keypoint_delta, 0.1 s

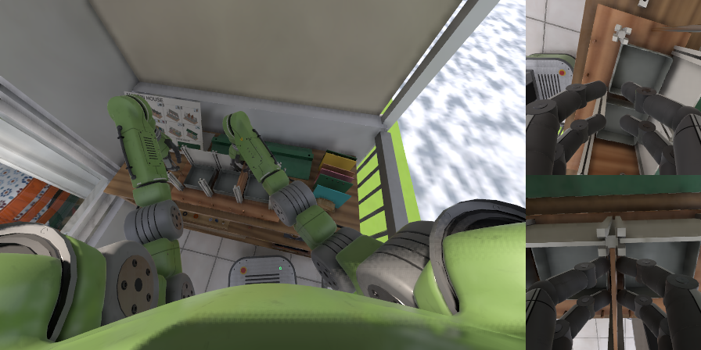R -87 668 432, -1 100 1, 98 2 -22, 4, tips 18 -10 146, 18 10 146, -18 10 146, -18 -9 146. L -349 570 380, 0 100 0, -3 0 100, 13, tips 19 14 147, 18 -14 147, -18 -15 147, -18 15 146. Base. Camera 833, 0 86 50, 100 0 0

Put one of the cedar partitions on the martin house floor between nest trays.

R500500500495500501505500499t500497500i500503500m500503500r500496500 L500500500500500504500500495i500499500m500500500r500500499 B500500500
